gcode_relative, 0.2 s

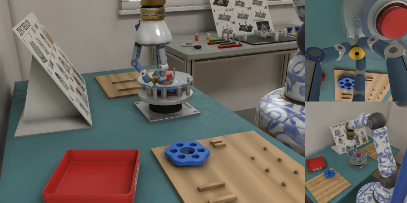R 491 -99 117, 1 0 -100, -91 42 0, 21, tips 0 -17 146, 20 -1 146, -9 15 145. Base. Camera 759 666 361, -30 -88 -36, -94 33 -3

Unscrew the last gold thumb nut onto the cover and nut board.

G91 G1 X0.0 Y0.0 Z0.0 A0.0 B0.0 C0.0 S4.7
M100 (index) -2.3 6.6 1.4
M100 (middle) -3.7 -4.6 0.7
